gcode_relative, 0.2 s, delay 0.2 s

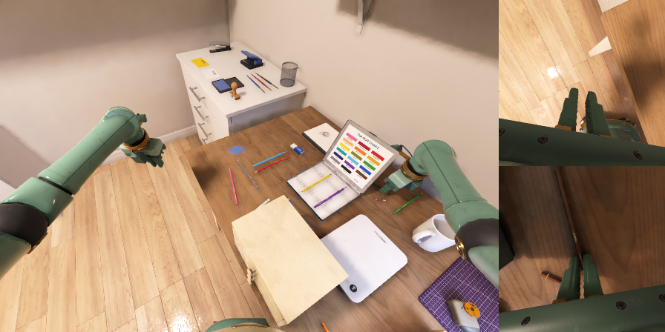R 544 -489 16, 13 8 -99, 49 -87 0, 7. L 593 316 102, 20 -3 -98, -13 -99 0, 12. Base. Head 0 50. Camera 141 0 626, 64 0 -77, 0 -100 0

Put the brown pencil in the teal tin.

T1 G91 G1 X-2.3 Y-2.0 Z5.2 A0.0 B0.0 C0.0 S0.4
